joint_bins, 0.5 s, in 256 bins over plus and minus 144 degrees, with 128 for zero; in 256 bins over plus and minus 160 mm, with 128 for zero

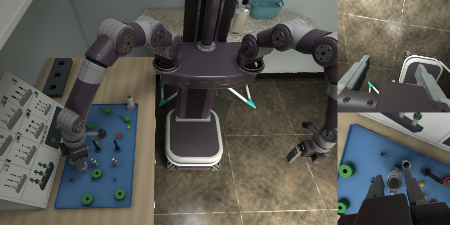R joints 33 43 11 75 -9 38 28, 510 -511 877, 14 -21 -97, -82 -57 0, 43. L joints 26 44 15 91 1 29 -27, 451 371 777, 0 0 -100, 0 -100 0, 94. Torso joints 631. Base. Camera 839 -182 1633, -59 0 -81, -1 100 1

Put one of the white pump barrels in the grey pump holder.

128 129 128 128 128 127 128 117 128 128 128 128 128 128 128 255 128 128 128 128
